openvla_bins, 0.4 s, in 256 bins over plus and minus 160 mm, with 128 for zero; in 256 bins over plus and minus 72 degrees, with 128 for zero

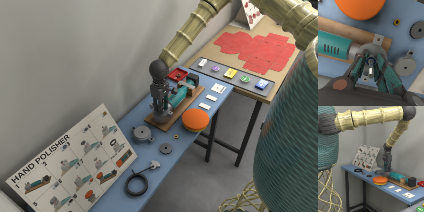R 10 6 1174, 4 71 71, -59 59 -55, 26. Base. Camera 929, -4 -71 -71

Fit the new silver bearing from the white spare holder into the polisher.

128 130 129 128 128 128 0 128 128 128
